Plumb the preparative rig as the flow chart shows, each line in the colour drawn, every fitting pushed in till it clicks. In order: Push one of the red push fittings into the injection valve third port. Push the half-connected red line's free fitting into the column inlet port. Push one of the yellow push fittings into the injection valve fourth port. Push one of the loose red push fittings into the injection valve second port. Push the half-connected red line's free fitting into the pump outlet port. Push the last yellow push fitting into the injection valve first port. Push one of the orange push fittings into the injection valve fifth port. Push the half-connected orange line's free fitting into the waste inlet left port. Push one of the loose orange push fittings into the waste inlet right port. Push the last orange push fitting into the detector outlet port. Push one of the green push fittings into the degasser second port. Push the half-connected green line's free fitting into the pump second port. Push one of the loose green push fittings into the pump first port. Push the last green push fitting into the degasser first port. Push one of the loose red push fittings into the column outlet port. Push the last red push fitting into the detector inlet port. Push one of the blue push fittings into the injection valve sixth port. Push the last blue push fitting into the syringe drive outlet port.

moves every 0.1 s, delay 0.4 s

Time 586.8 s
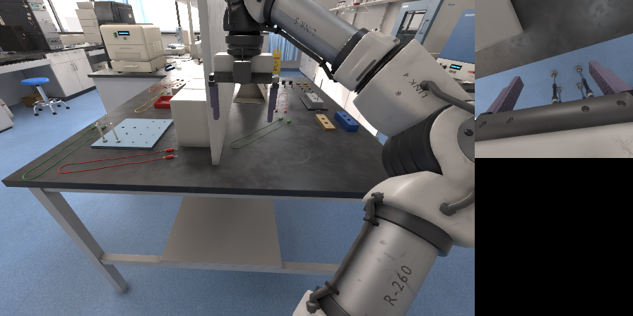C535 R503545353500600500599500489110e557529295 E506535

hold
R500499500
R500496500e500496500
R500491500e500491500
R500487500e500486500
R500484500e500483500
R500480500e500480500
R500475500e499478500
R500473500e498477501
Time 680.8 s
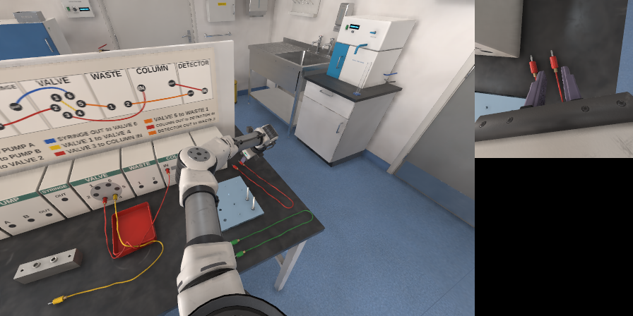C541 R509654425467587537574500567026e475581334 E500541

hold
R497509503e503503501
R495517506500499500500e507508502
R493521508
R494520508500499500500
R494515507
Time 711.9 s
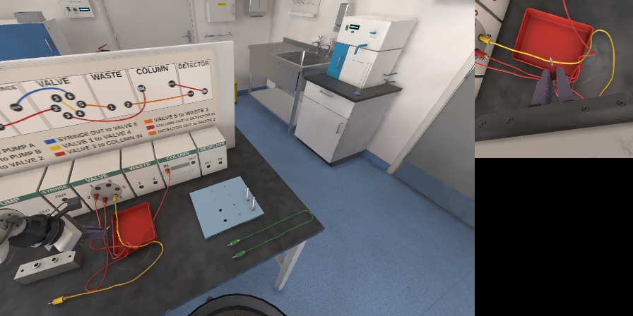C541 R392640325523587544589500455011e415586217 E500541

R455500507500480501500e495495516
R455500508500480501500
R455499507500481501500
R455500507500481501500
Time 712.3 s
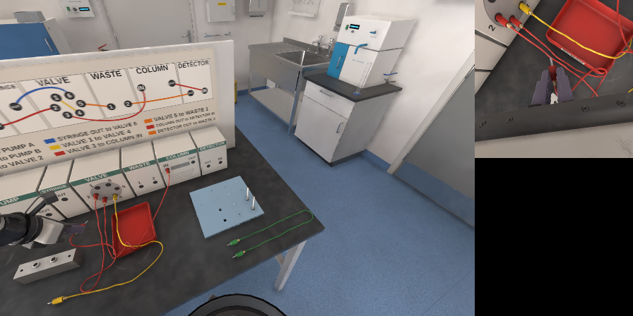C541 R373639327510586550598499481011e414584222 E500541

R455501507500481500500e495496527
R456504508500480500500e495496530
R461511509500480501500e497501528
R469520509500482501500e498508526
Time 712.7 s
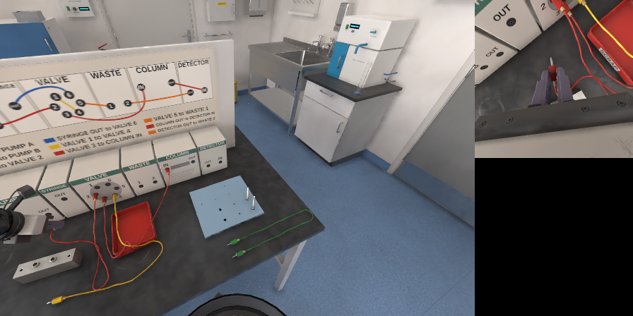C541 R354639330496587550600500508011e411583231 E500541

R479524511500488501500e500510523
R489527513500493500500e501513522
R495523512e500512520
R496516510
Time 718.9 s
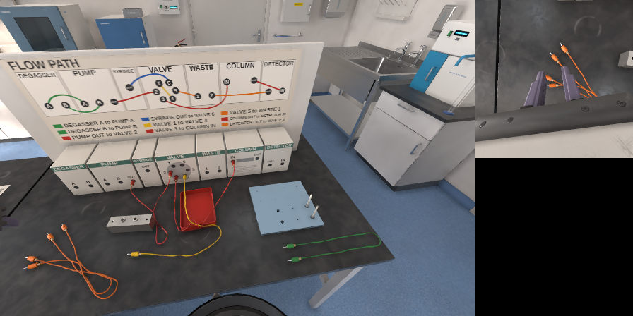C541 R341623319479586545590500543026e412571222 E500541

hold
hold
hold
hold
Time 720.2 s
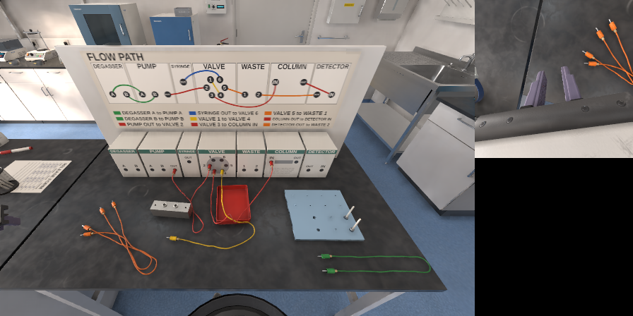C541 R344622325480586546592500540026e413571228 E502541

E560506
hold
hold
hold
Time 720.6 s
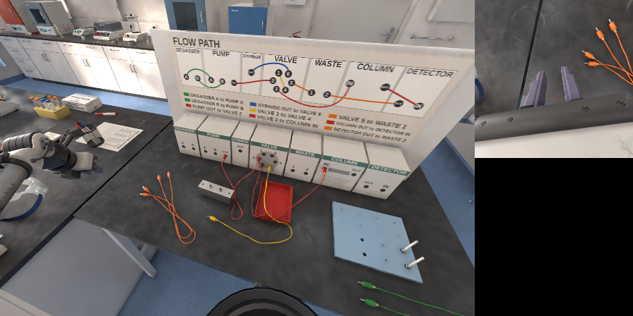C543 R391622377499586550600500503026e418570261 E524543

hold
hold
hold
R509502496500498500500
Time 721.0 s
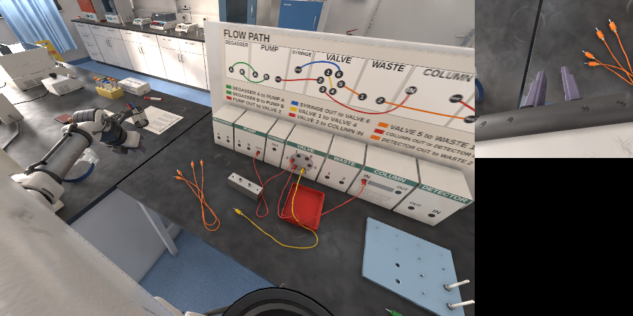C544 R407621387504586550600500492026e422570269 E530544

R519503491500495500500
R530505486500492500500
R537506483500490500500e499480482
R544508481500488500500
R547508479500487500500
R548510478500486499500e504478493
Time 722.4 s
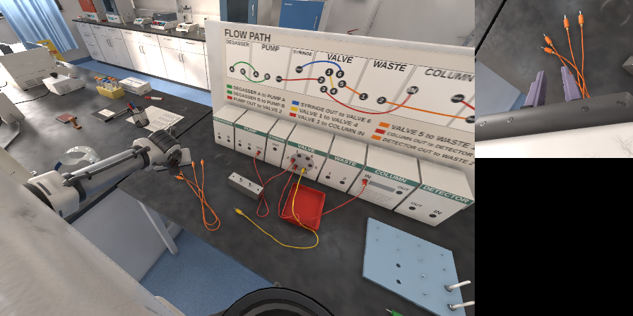C544 R450629368483586548595501532026e424553262 E530544

R550509478499486500500e514504542
R551510478499486500500e519505548
R549512478499486500500e522509550
R546518479500486499500e525516550
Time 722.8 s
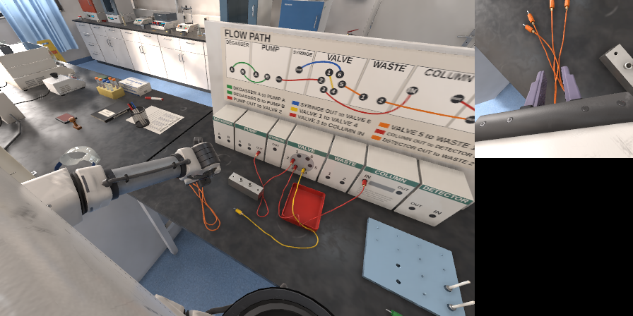C544 R470633359475586544586500550026e427553274 E530544

R541523482500487500500
R534527485500488500500
R526528489500490500500
R517526492500492499500
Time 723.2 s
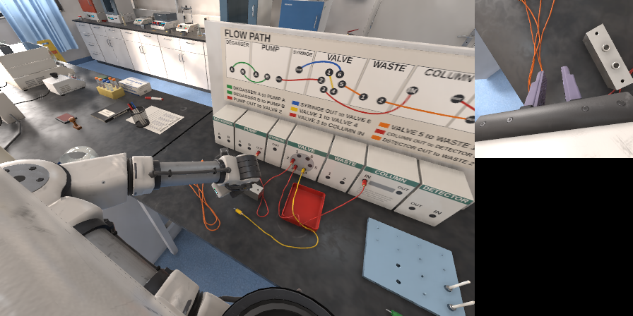C544 R491638350467586538575500566026e435557294 E530544

R511521495500494500500e511517516
R505512497e508507509
hold
R500500500
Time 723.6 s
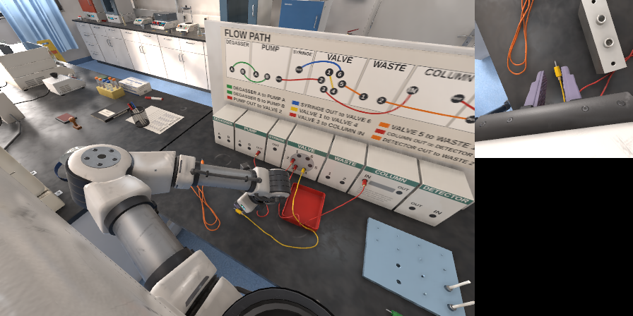C544 R504649345461586532564500577026e444567308 E530544

hold
hold
hold
hold
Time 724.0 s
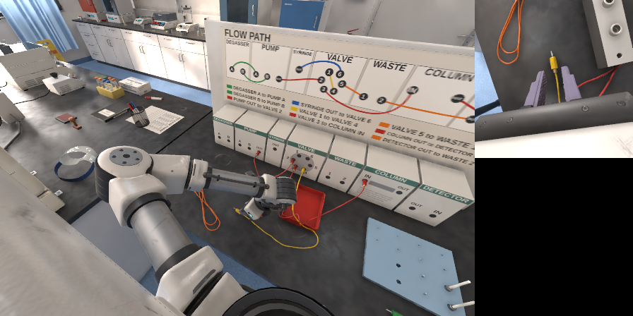C544 R506653344460586531560500580026e447569311 E530544

R501500500
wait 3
R496508502
R492517505499499499500
R490522507
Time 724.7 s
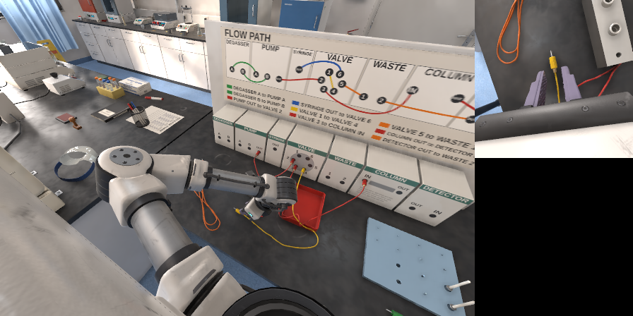C544 R506653344460586531561500580026e447569311 E530544

R491521507
R493516505
R495511504e500502500
R497506502
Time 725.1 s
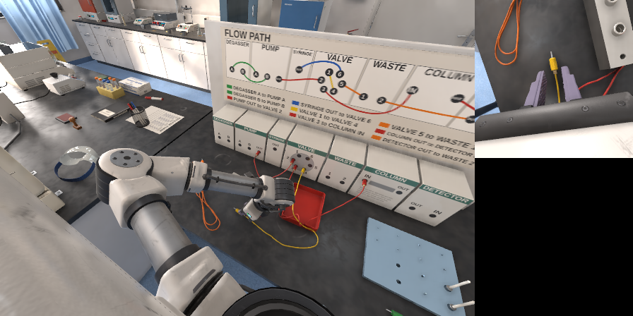C544 R504657345460587530560500580026e445572310 E530544

hold
hold
hold
hold
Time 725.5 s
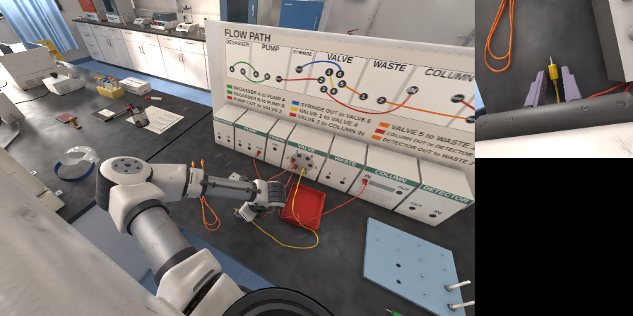C544 R501663347460587529560500580026e445574310 E530544

R500500500500500500474
hold
hold
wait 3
R500498500
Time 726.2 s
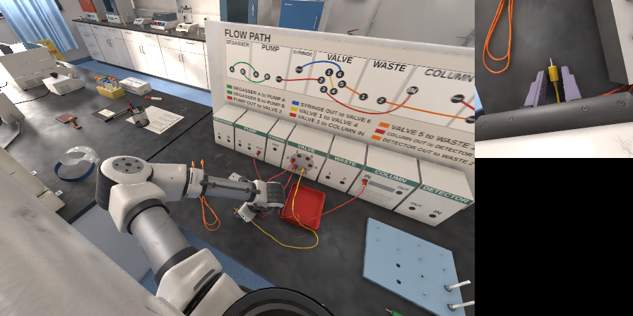C544 R501664347460587529560500580020e445574310 E530544

R500493500
R500486500
R500478500
R500474500
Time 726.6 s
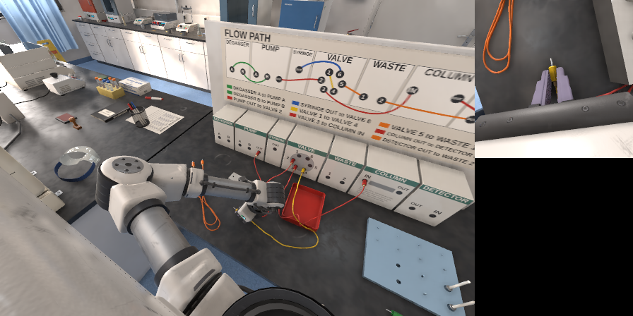C544 R501663347460587529560500580011e445574310 E530544

R499474499e498482495
R499478500
R500487500
hold
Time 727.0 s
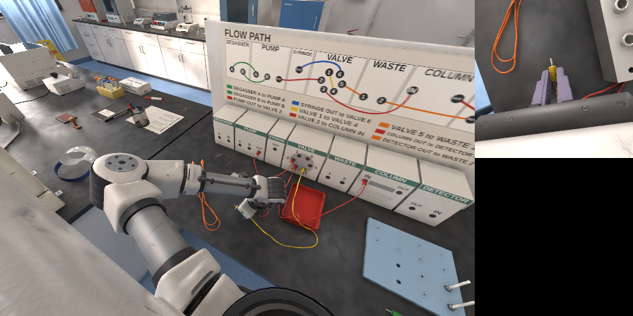C544 R501656347460587530560500580011e444570308 E530544

hold
hold
R505489504500507500500
R511479508500514500500
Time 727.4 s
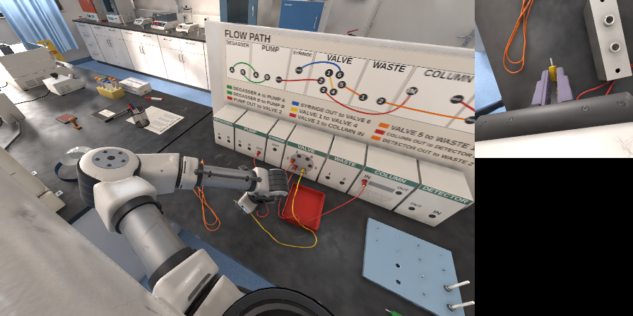C544 R501650347460587529560500580011e443566307 E530544

R518476512501518500500
R521479514501519500500e507484501
R525483516500520500500e509486504
R527487517500520500500e507491505
R529491519500520500500e509495508
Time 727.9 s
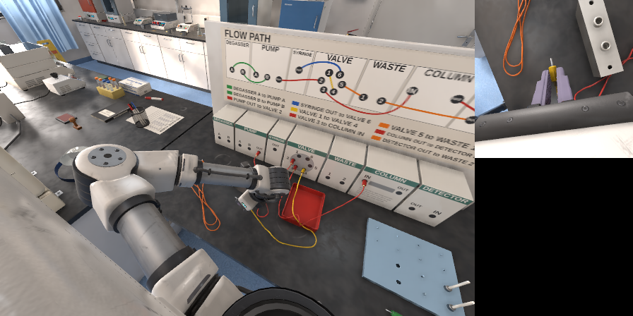C544 R504645349464587534569500572011e443562306 E530544

R528493519500520500500
R529494519500520500500
R529495519500520499500
R529496519500520499500e508500507
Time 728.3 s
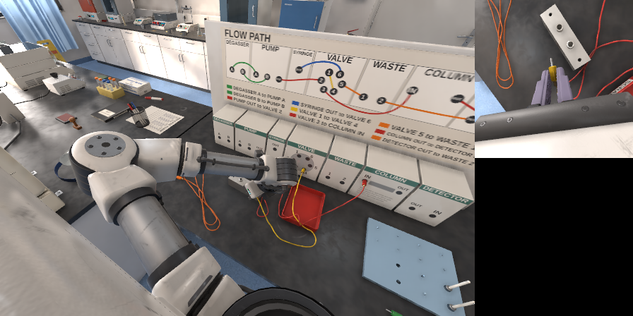C544 R514638355475587543587500550011e447558308 E530544

R528496518500520500500e508498507
R528495518501520500500e508499507
R529495518501520500500e508502508
R529495519500520500500e508503508
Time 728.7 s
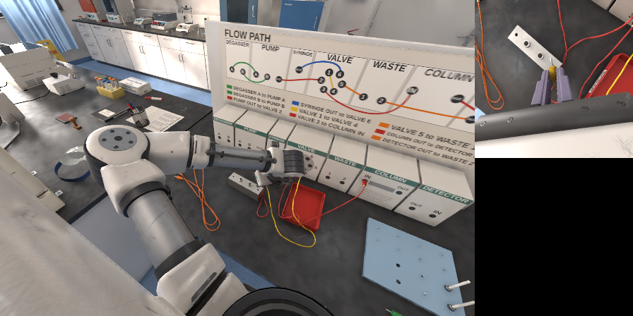C544 R526636364488587548597500524011e451558312 E530544

R529495520500520500500e511503509
R528496520500520499500e510503508
R529495519500520499500
R528495519500520499500
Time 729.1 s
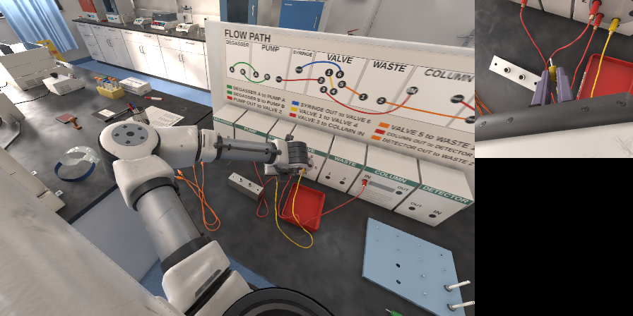C544 R538634371502587550600501495011e455558315 E530544

R528497519500519500500
R522505519501514500500
R516513518501509500500e514512511
R509517515e510510508
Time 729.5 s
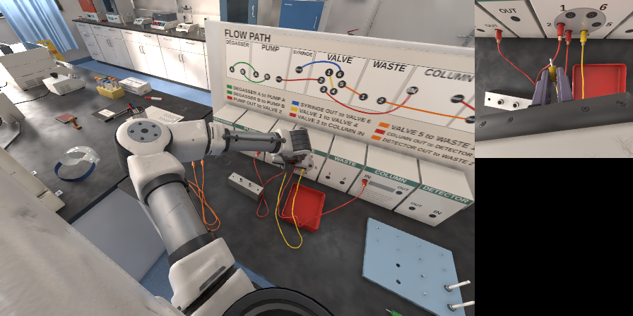C544 R550632379516587547595500467011e459560319 E530544

R506514511
R503508505
hold
R500500500
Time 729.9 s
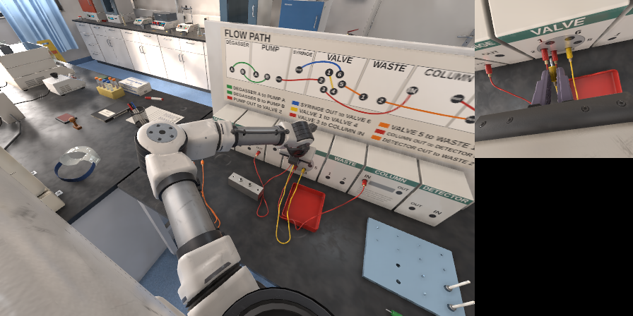C544 R558635387524587544587500451011e465564323 E530544

hold
hold
R502500504
R504500507
R505500508
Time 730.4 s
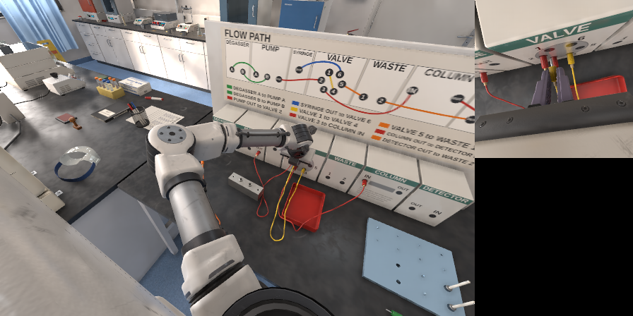C544 R559638389524586544587500451011e466566324 E530544

R505499506
R504499506
R504500507
R504500508
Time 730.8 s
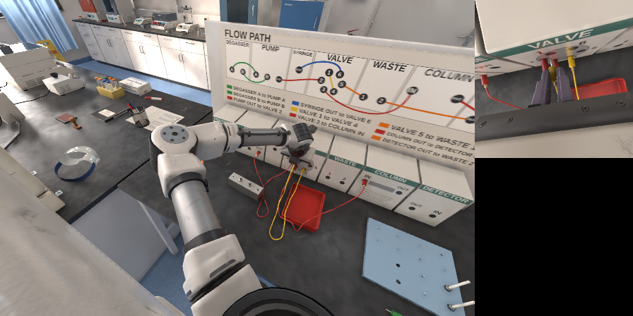C544 R560638391524587544587500451011e468566325 E530544

R505499509
R505499509
R505499510e507499503
R504499508
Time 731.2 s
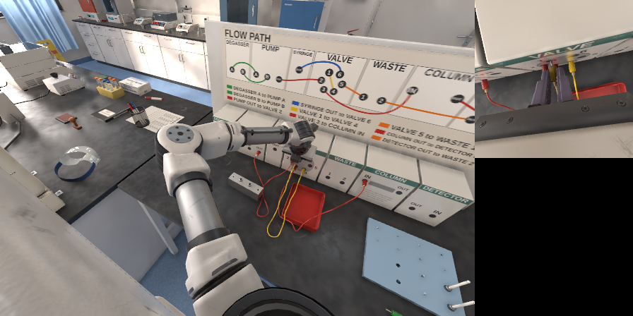C544 R562638393524587543587500451011e470567327 E530544

hold
R502499504
R500499501
R500499500
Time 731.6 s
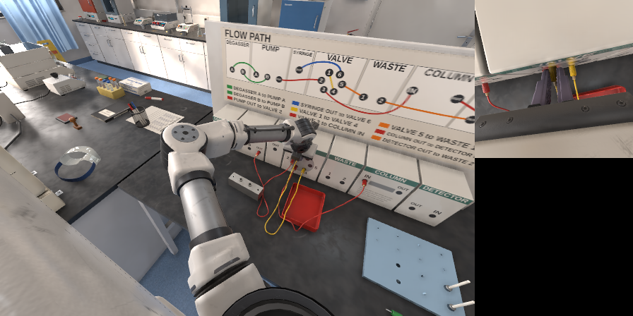C544 R563638395524587542587500451011e472567328 E530544

R500499500501500499500
hold
hold
R500499501500500500515
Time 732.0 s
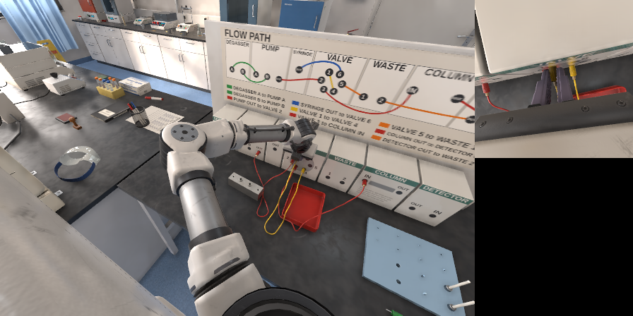C544 R562638395524587543587500451011e471567327 E530544

hold
hold
hold
hold
hold
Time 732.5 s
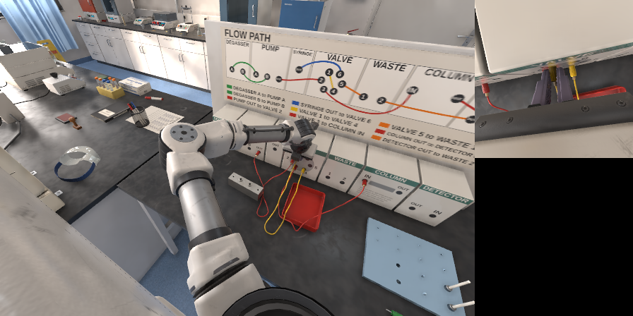C544 R562638395524587543587500451011e471567327 E530544

R499496497
R496487493
R491481485500498500500
R483481477500494500500e482481487
R474487476500489500500e479480484
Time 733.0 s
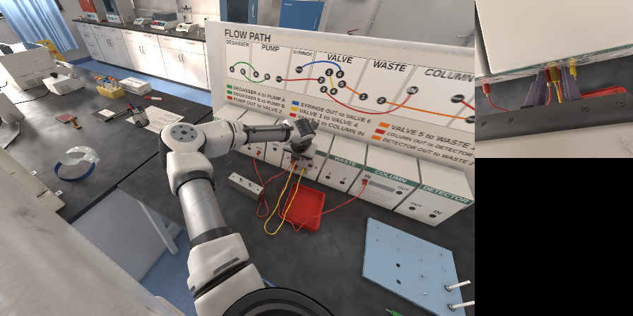C544 R562638395524587543587500451026e471567327 E530544

R462495483500484500500
R455502491500482500500
R452504497500481500500
R452505499500481500500e481494484
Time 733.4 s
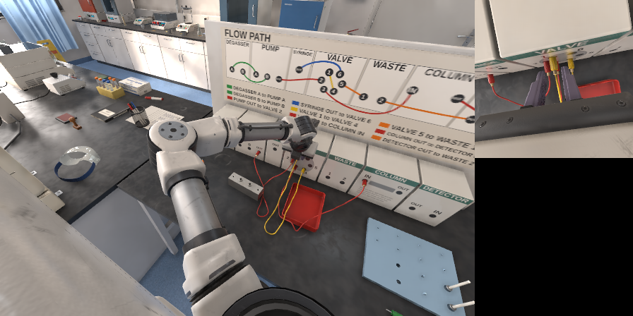C544 R558631388522587545590500456026e464560322 E530544

R452505501499481500500
R451504502499481500500
R451505502500481500500
R451505502500481501500e485497485
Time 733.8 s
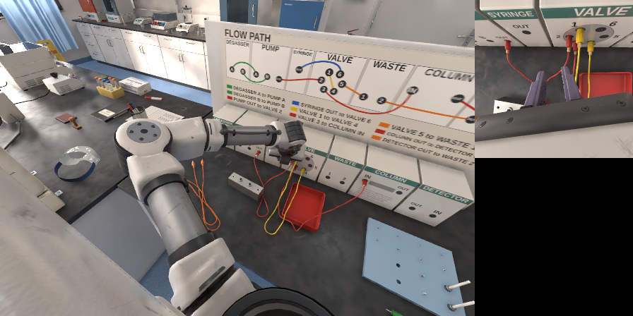C544 R540631384510586549598500480026e454558315 E530544

R451504502500481501500e487497486
R451504501500480500500e488497486
R452504501500480500500e487500486
R452504501500481500500e489500487
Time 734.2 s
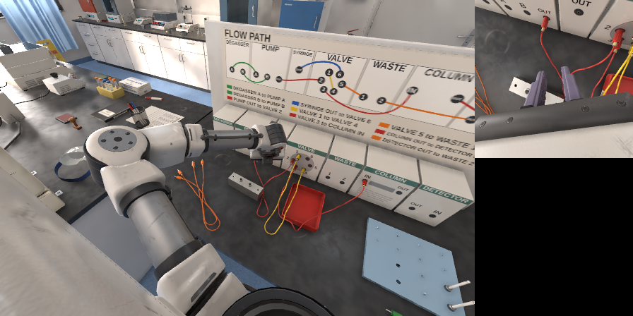C544 R520633385497586550600499507026e447558308 E530544

R452504501500481500500e490500488
R450504501500481501500
R451503501500481500500
R452504502500481500500e492503491
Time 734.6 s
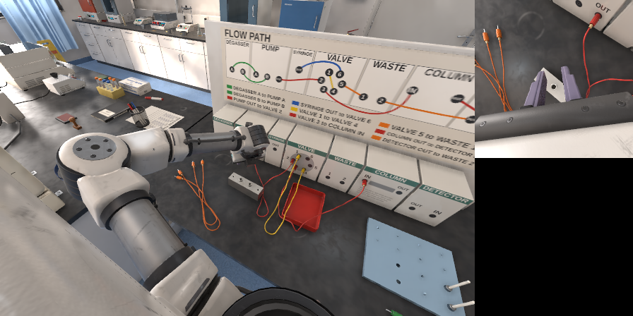C544 R500634385483587547594500534026e442557302 E530544

R452504502500481500500e494503493
R452505502500481501500e495503494
R450507501500481500500e495504494
R452510501500481500500
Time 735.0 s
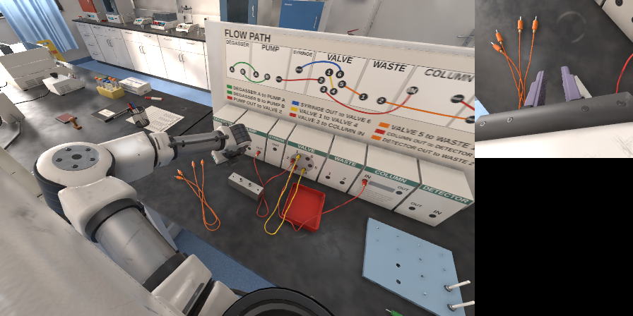C544 R479636386472587541582499558026e438558297 E530544

R455515501500481500500
R461522501500482500500
R468526501500483500500
R477526500500486501500e503517509
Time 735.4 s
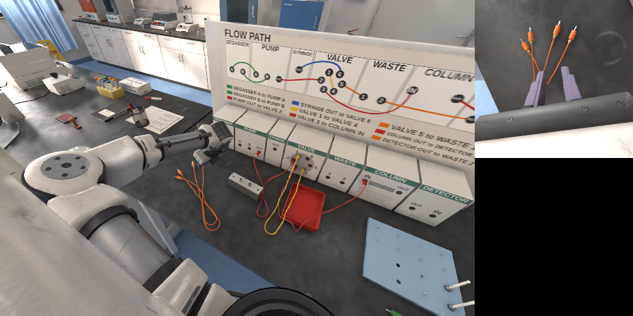C544 R459638386462587532563499578026e435560295 E530544

R484523500500489501500e504514509
R491516501500492500500e503510506
R496509500500496500500e502506504
hold
